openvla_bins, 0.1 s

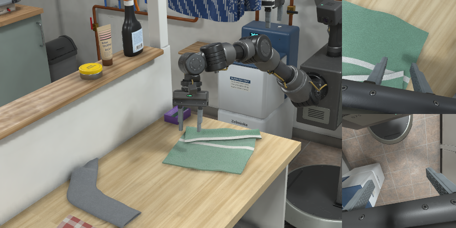R 453 -407 2292, 4 89 44, -57 39 -73, 110. L 62 44 1701, -2 99 13, -98 -5 21, 49. Camera 879, -4 -90 -44

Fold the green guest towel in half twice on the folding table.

128 128 128 128 128 128 255 142 118 126 130 121 124 132
